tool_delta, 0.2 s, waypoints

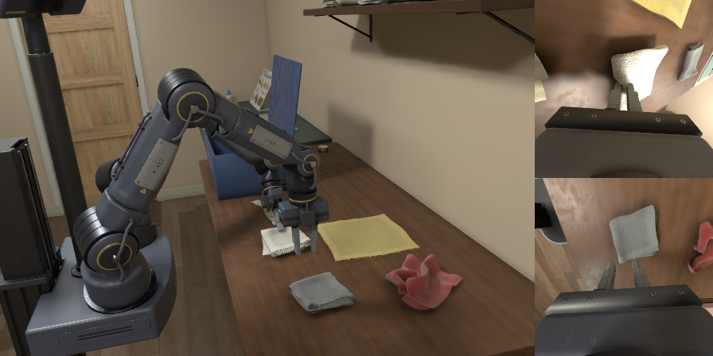R 49 549 1028, 0 100 0, 98 0 21, 30. L -11 672 1404, 13 79 -59, 17 -61 -78, 10. Base. Camera 711, -3 33 94, 100 8 0

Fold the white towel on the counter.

R500500500 L500493500498501500496 B500500500
